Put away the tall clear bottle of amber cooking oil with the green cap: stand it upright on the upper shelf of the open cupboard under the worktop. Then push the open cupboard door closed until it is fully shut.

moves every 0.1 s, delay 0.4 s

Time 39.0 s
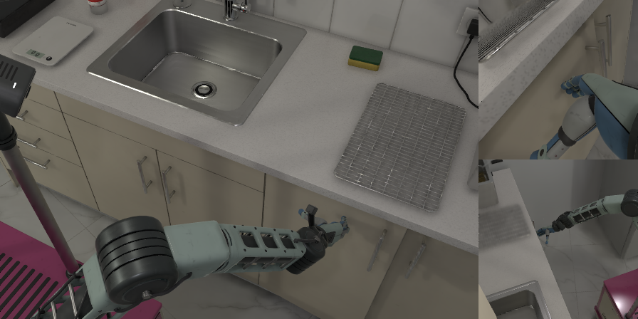C550 R553765428487548587596529499081t513482599i517597600m503598601r489598598l477594581e458678346

R499498500
R499499500500499500500
hold
hold
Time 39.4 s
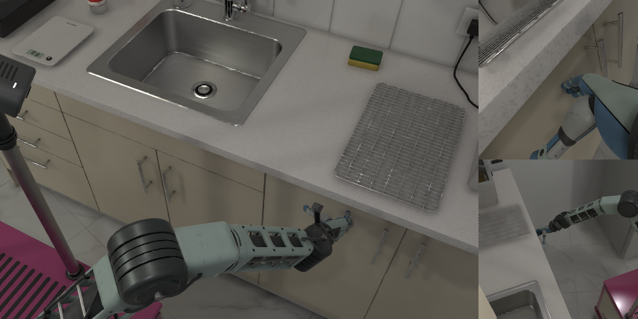C550 R555765431486546587596528501081t513482599i517597600m503598601r489598598l477594581e460680347

R495497492
R491495483
R485493472
R481492464
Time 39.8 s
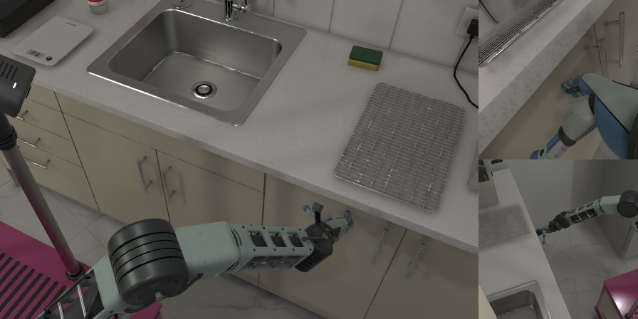C550 R555765431485546587596528502081t513482599i517597600m503598601r489598598l477594581e460680347

R479492461
R480493462500500500500
R484494471
R489496481
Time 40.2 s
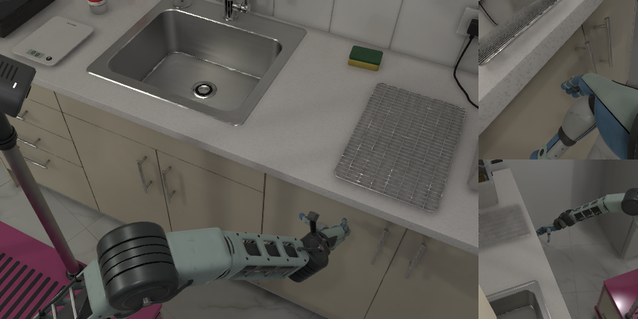C550 R550763422485546587596528502081t513482599i517597600m503598601r489598598l477594581e457677343

R494498491
R498498497
hold
hold
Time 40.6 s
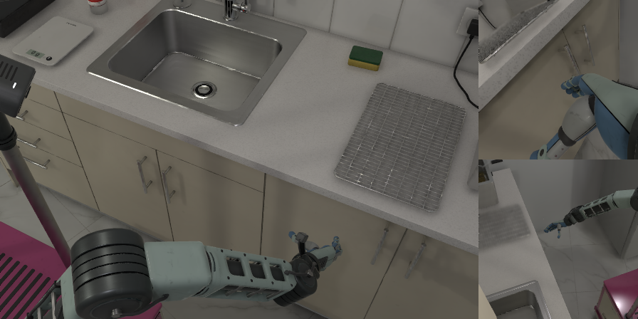C550 R543761407485546587596528502081t513482599i517597600m503598601r489598598l477594581e448669336

hold
R499499500
hold
hold
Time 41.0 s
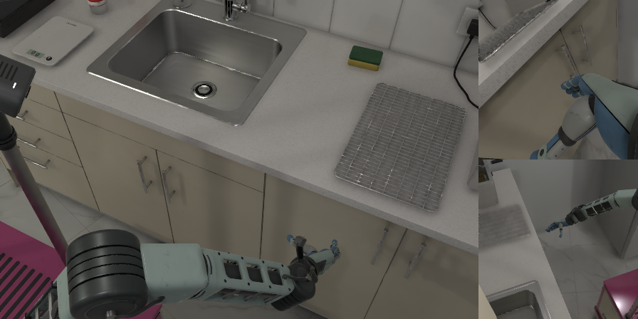C550 R542761406485546587596528502081t513482599i517597600m503598601r489598598l477594581e448669336

hold
hold
hold
hold
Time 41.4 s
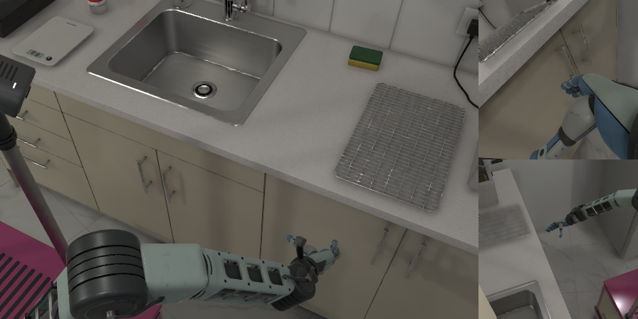C550 R542761406485546587596528502081t513482599i517597600m503598601r489598598l477594581e448669336

hold
hold
hold
hold
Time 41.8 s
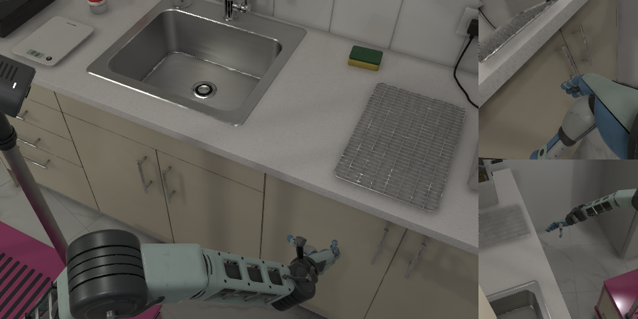C550 R542761406485546587596528502081t513482599i517597600m503598601r489598598l477594581e448669336

done
